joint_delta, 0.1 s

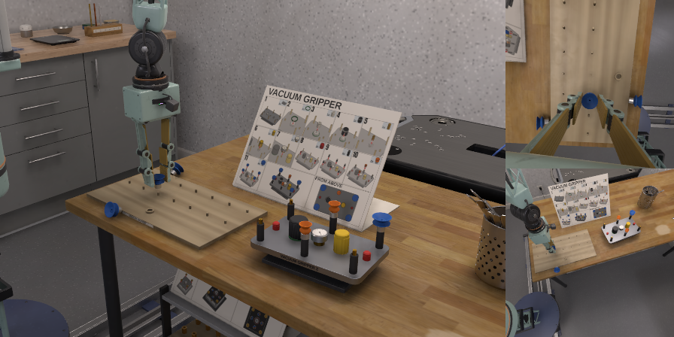R joints -43 53 134 1 -7 47, 423 364 72, 0 0 -100, -9 -100 0, 38. Torso joints 252. Base. Camera 1532 -523 650, -61 70 -37, 75 66 0

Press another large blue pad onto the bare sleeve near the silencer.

R503467503504532492491 B500500500
